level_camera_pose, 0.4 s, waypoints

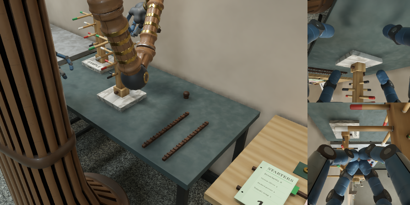R -106 526 1421, -46 79 41, -89 -44 -15, 7, tips 0 -13 176, 14 -2 176, -2 14 177, -14 2 177. L -513 776 1396, 54 84 -6, -51 39 77, 120, tips 0 70 179, 70 0 179, 0 -70 179, -69 0 179. Camera 1657, 0 56 83, 100 -1 0
R474631605454579541411456485007t500500500i500500500m500500500r500500500 L372694599554584494449539577120t500500500i500500500m500500500r500500500

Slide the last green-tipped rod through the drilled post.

R474631605454579541411456485031t500484502i516502501m502516501r484498501 Li499500500
